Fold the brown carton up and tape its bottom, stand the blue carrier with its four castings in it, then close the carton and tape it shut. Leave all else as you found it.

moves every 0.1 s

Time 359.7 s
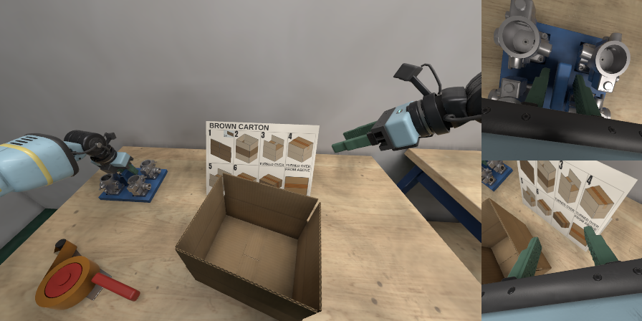C542 R564555333450570550571500571064e639551255 L385622368502594534600500494035e378554275 E500541

L500512500
L500506500
hold
L500500500
hold
L500500500500500500464
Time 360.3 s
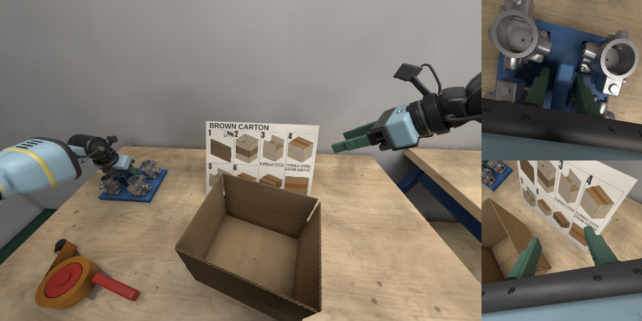C542 R564555333450570550571500571064e639551255 L385625368502594534600500494035e379556275 E500541

hold
hold
hold
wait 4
L500494500
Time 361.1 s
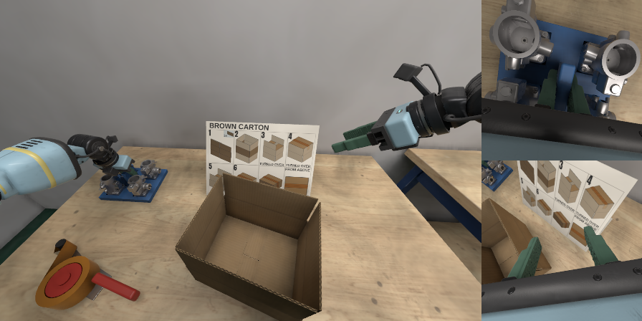C542 R564555333450570550571500571064e639551255 L385625368502594534600500494016e379556275 E500541

L500486500
L500472501
L502460500e494480496
L508450496501501499500
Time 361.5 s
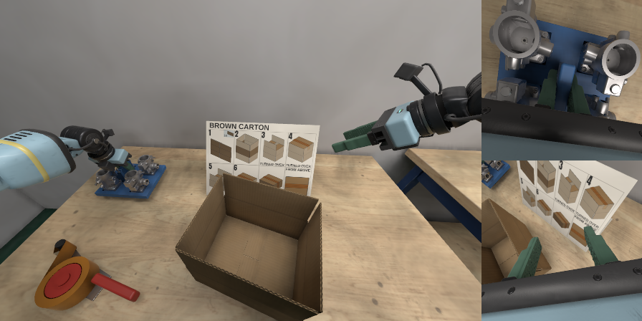C542 R564555333450571550571500571064e639551255 L385616368502594534600500494016e377551274 E500541

L515447494500502498500
L521447493500502497500
L525452491500502496500
L527452490501502496500
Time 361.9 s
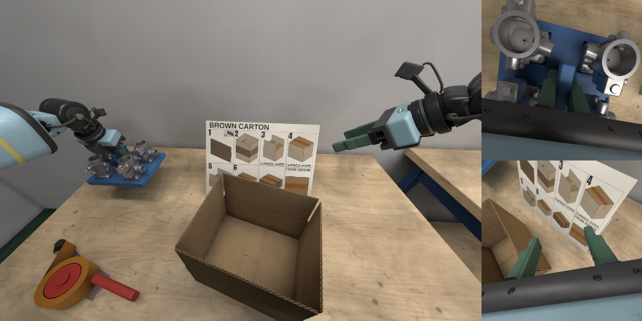C542 R564555333450571550571500571064e639551255 L393595365507594533600496491016e375543271 E500541

L528453489500502497500
L531454489500503497500
L534456489500504497500
L535458487500504498500e504483502
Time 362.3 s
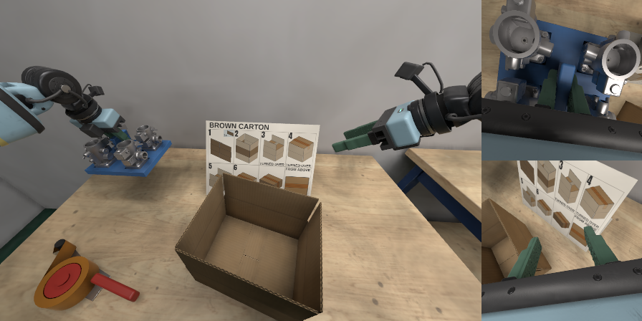C542 R564555333450571550571500571064e639551255 L406577360512594532599492487016e375537271 E500541

L538461486500504499500e505482502
L541466485500505500500e507484505
L544472483500505501500e509486506
L545477483501505502500e510487507
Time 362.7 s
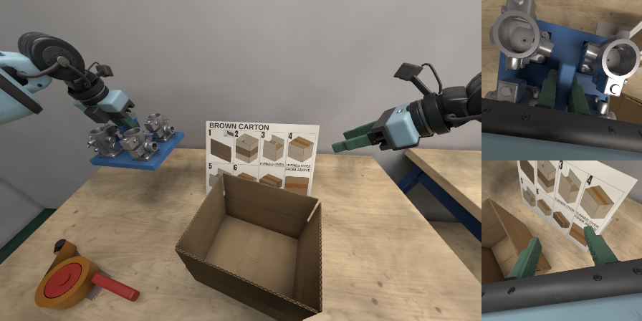C542 R564555333450571550571500571064e639551255 L423564354514594531598492481016e378530273 E500541

L546482482501505503500e513488510
L547487482502505504500e514490511
L544491483503504505500e516487511
L528495489
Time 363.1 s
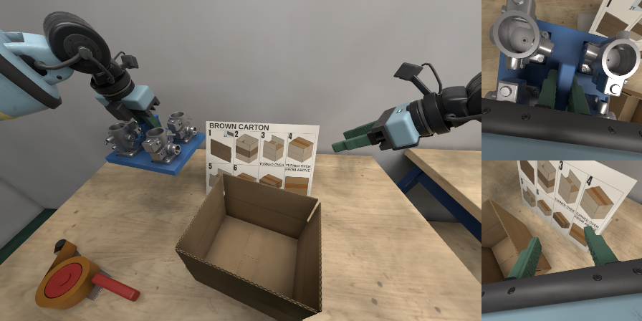C542 R564555333450570550571500571064e639551255 L443559347510594533597499475016e384525278 E500541

L509497495500501501500
L499496499
hold
hold
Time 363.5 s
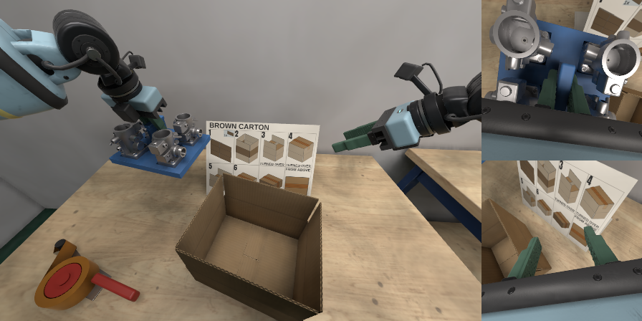C542 R564555333450571550571500571064e639551255 L445559346509594533596500474016e385525278 E500541

hold
L501496499
hold
hold
hold
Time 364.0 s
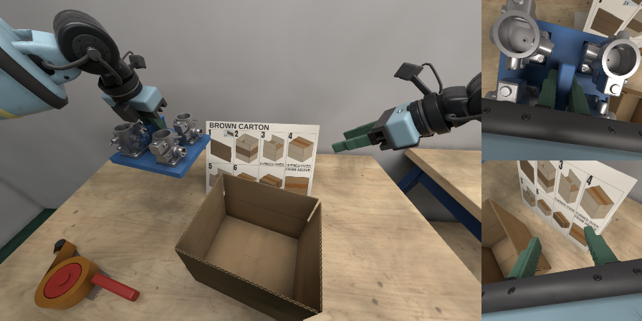C542 R564555333450571550571500571064e639551255 L446559346509594533596500474016e385524278 E500541

B496496503
B489489508
L502495497 B481481514
L503493495 B475475519
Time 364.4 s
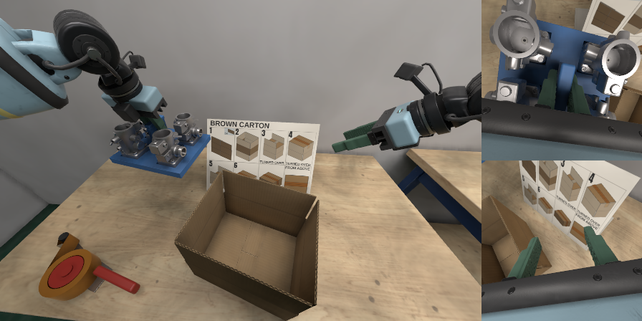C542 R564555333450571550571500571064e640551254 L446559346509594533596500474016e386524278 E500541

B471470523
B469467524
B468467524
B470469523
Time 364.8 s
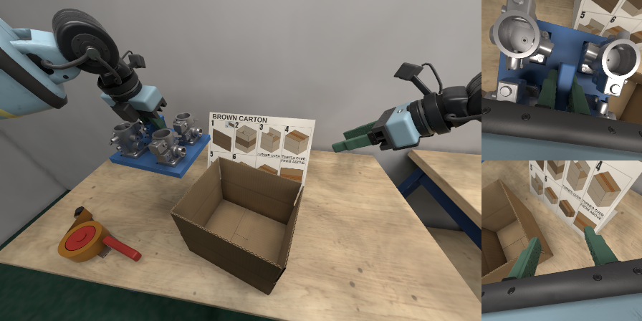C542 R564555333450571550571500571064e639551255 L445559346509594533596500474016e385524278 E500541

B473473521
B478478517
B485485512
B493492506
